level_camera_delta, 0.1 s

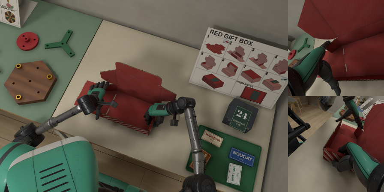R 65 1194 375, -15 94 -32, -93 -2 37, 3, tips 16 38 122, 20 56 124, 4 57 123, -12 58 120, -27 59 109. L -159 1171 465, 9 99 -10, -6 -9 -99, 96, tips -4 28 112, 28 -147 92, 4 -153 102, -17 -145 98, -39 -123 85. Base. Camera 1226, 2 92 40, 100 -2 0

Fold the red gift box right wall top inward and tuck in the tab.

R500514500499500500497t502525488i500487495m500497499r500500500l500499500 L501501502500500500500t500500500i499507508m500500500r500500500l500500500 B500500500
